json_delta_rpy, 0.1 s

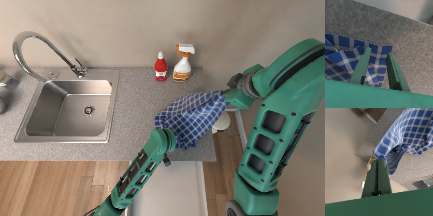R 462 -232 460, 33 0 -94, -77 58 -27, 3. L 300 0 177, 0 0 -100, 0 100 0, 34. Base. Head 0 69. Camera 256 0 851, 36 0 -93, 0 -100 0

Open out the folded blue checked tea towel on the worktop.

{"right": {"grip": 0.05}, "left": {"position": {"x": -0.7, "y": 0.3, "z": -2.0}, "grip": 0.42}}
